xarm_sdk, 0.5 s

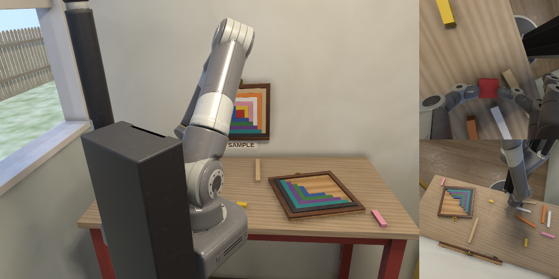R 309 257 876, -7 -15 -99, -99 -13 9, 32, tips 0 -30 158, 30 113 166, 0 25 160, -30 113 166. Base. Camera -383 -481 1573, 66 63 -40, 67 -74 -6
arm.set_servo_cartesian([309.2, 256.7, 875.9, 175.0, -8.0, -81.7])
arm.set_gripper_position(176)
arm.move_thumb(0.0, -29.8, 157.6)
arm.move_index(30.3, 113.3, 166.2)
arm.move_middle(0.0, 25.1, 160.0)
arm.move_ring(-30.3, 113.3, 166.1)
base.move(0.0, 0.0, 0.0)

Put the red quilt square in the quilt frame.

arm.set_servo_cartesian([330.6, 237.8, 908.6, 175.1, -7.9, -92.7])
arm.set_gripper_position(93)
arm.move_thumb(0.0, -27.2, 156.8)
arm.move_index(30.3, 106.2, 170.4)
arm.move_middle(0.0, 21.6, 157.9)
arm.move_ring(-30.3, 105.4, 170.3)
base.move(0.3, 0.0, 0.0)
